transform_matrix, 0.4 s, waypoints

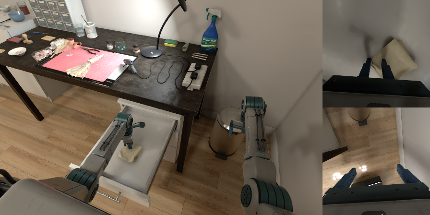R 713 -169 670, -1 -16 -99, -14 -98 16, 110. L 566 390 504, -3 -2 -100, -83 -55 4, 28. Head 21 46. Camera 129 29 1372, 65 25 -72, 36 -93 0
right matrix: 0.990 -0.139 -0.010 0.713 -0.139 -0.978 -0.158 -0.169 0.012 0.158 -0.987 0.670; gripper: 0.110
left matrix: 0.555 -0.831 -0.031 0.566 -0.832 -0.555 -0.023 0.390 0.002 0.039 -0.999 0.504; gripper: 0.028
head: 0.367 0.804

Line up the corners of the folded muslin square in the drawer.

right matrix: 0.990 -0.139 -0.011 0.713 -0.139 -0.978 -0.159 -0.168 0.012 0.159 -0.987 0.670
left matrix: 0.555 -0.831 -0.046 0.560 -0.832 -0.554 -0.030 0.386 -0.001 0.055 -0.998 0.503; gripper: 0.015
